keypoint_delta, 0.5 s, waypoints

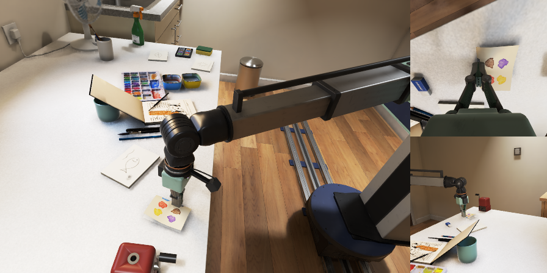R -24 547 386, 0 100 0, -37 0 -93, 0. Camera 564, 6 63 77, 100 -9 0

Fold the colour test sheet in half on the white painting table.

R476501510501501504498501496
